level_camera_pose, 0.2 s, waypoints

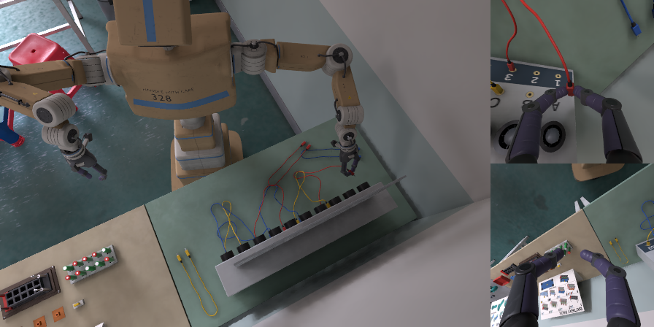R -502 968 307, -3 98 -20, 99 0 -15, 25, tips 0 -21 146, 0 21 146. L 457 1189 406, 34 87 -37, 74 0 67, 6, tips 0 9 145, 0 -14 145. Base. Camera 2144, 1 94 35, 100 -1 0
R374742327497598480599500485025t500500500i500500500 L614797351534587463574500567006t500500500i500500500 B500500500

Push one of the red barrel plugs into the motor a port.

Rt500499500 L613797350527587458584500554000t500485492i500523488
